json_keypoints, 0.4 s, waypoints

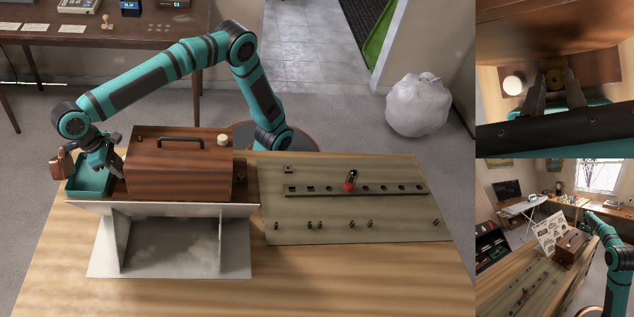R 498 -580 47, 1 45 -89, 100 -5 -1, 25. Camera 1328 -368 954, -68 11 -72, 11 99 5
{"arm": {"points": [497.2, -634.2, 153.6, 475.8, -578.8, 46.9, 521.0, -581.0, 46.3]}}

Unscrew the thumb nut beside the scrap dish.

{"arm": {"points": [535.4, -620.9, 153.3, 486.1, -590.5, 46.5, 514.8, -566.6, 46.6]}}
